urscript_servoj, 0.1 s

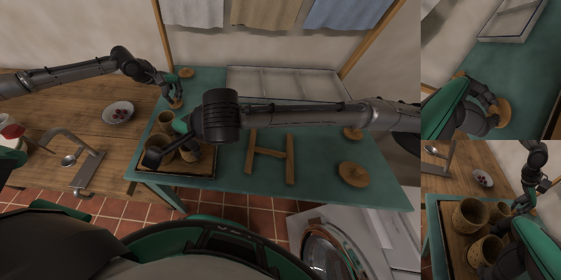R joints 86 17 -90 125 50 -73 60, 298 134 85, 0 0 -100, 62 79 0, 49, tips 15 12 125, 24 77 125, 6 76 125, -10 42 56, -22 42 51. L joints 78 73 -85 106 73 -45 16, 521 280 30, 0 0 -100, -92 38 0, 9, tips 15 -34 124, 24 -60 125, 7 -55 124, -10 -43 56, -22 -42 51. Torso joints 281. Base. Head 14 52. Camera 109 19 433, 53 15 -83, 25 -97 -2
servoj([1.4970, 0.2981, -1.5648, 2.1885, 0.8704, -1.2747, 1.0499]) # right
rq_move(124) # right
set_thumb([0.015, 0.012, 0.125]) # right
set_index([0.024, 0.077, 0.125]) # right
set_middle([0.006, 0.076, 0.125]) # right
set_ring([-0.010, 0.042, 0.056]) # right
set_little([-0.022, 0.042, 0.051]) # right
servoj([1.3676, 1.2660, -1.4864, 1.8510, 1.2696, -0.7827, 0.2813]) # left
rq_move(231) # left
set_thumb([0.015, -0.034, 0.124]) # left
set_index([0.024, -0.060, 0.125]) # left
set_middle([0.007, -0.055, 0.124]) # left
set_ring([-0.010, -0.043, 0.056]) # left
set_little([-0.022, -0.042, 0.051]) # left
set_torso([0.281])
set_base([0.000, 0.000, 0.0000])
set_head([0.2503, 0.9001])

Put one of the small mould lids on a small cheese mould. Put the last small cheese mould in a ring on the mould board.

servoj([1.4915, 0.2981, -1.5712, 2.1863, 0.8615, -1.2709, 1.0507]) # right
rq_move(164) # right
set_thumb([0.016, 0.026, 0.123]) # right
set_index([0.023, 0.069, 0.124]) # right
set_middle([0.006, 0.070, 0.124]) # right
set_ring([-0.010, 0.042, 0.057]) # right
set_little([-0.021, 0.041, 0.052]) # right
servoj([1.3671, 1.2645, -1.4872, 1.8491, 1.2692, -0.7831, 0.2810]) # left
rq_move(255) # left
set_thumb([0.017, -0.046, 0.120]) # left
set_index([0.022, -0.051, 0.122]) # left
set_middle([0.006, -0.053, 0.124]) # left
set_ring([-0.010, -0.044, 0.055]) # left
set_little([-0.021, -0.042, 0.051]) # left
set_base([0.000, 0.000, -0.0003])
set_head([0.2492, 0.8996])
